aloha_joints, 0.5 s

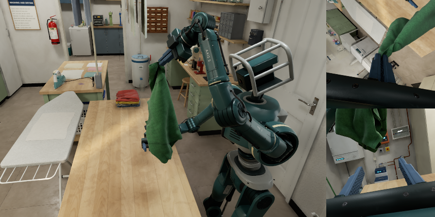R joints 26 26 -26 73 141 -76 -96, 488 -94 1066, 1 96 30, 100 -2 1, 75. L joints 125 10 -48 60 84 -105 -105, 472 24 1563, 55 -45 -71, -9 81 -58, 3. Torso joints 494. Base. Camera 622 845 1790, -17 -87 -46, -98 18 2
[2.190, 0.175, -0.832, 1.039, 1.465, -1.830, -1.839, 0.03, 0.462, 0.451, -0.449, 1.280, 2.460, -1.321, -1.669, 0.68, 0.494, 0.000, 0.000, 0.000]

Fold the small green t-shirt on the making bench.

[2.191, 0.176, -0.832, 1.038, 1.469, -1.831, -1.981, 0.05, 0.523, 0.468, -0.472, 1.240, 2.455, -1.404, -1.624, 0.68, 0.494, 0.000, 0.000, 0.000]
